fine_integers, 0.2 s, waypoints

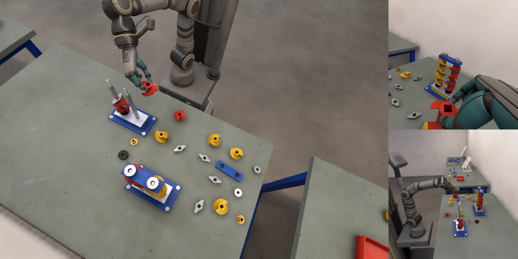R 428 60 1045, -7 50 -87, 99 14 0, 12, tips 13 23 104, 13 56 105, 5 38 53. Base. Camera 707 327 1502, -41 -12 -90, -44 90 8
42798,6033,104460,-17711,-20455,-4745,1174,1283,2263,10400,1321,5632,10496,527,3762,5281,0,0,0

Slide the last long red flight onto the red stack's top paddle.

43078,1067,107246,-20406,-18289,-5470,0,1391,3247,10167,1472,4560,10220,528,3764,5272,3,-7,1
